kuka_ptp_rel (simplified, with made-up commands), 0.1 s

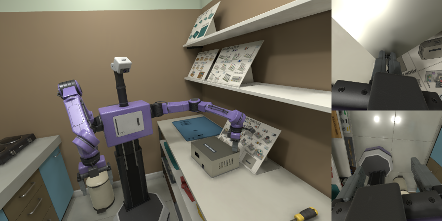R joints 156 7 4 103 7 -64 24, 500 -250 214, 0 0 -100, -1 -100 0, 94. L joints 100 62 74 61 -50 -104 -116, 563 530 136, 0 0 -100, -55 84 0, 9. Torso joints 786. Base. Camera 1103 -207 682, -85 43 -30, 47 88 -8

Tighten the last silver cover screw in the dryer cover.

R: PTP_REL {A1 -0.01, A2 -0.06, A3 0.04, A4 -0.03, A5 0.03, A6 -0.02, A7 0.06}
L: PTP_REL {A1 0.98, A2 -0.17, A3 -1.71, A4 -0.37, A5 0.95, A6 0.71, A7 10.14}
L: GRIP(22.3)
